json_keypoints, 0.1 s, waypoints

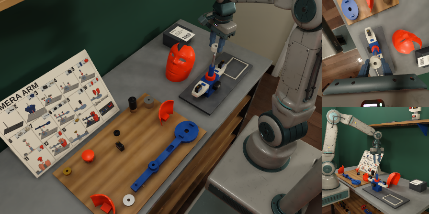R 413 -177 274, 0 0 -100, 96 -26 0, 33. Base. Camera 50 613 946, 39 -49 -78, -78 -63 0
{"arm": {"points": [412.5, -176.6, 393.7, 387.4, -169.6, 273.6, 438.3, -183.6, 273.8]}, "base": [0.0, 0.0, 0.000]}

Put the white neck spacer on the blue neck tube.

{"arm": {"points": [412.5, -180.3, 385.2, 402.8, -177.4, 265.2, 422.1, -182.5, 265.2]}, "base": [-0.1, 0.0, 0.000]}
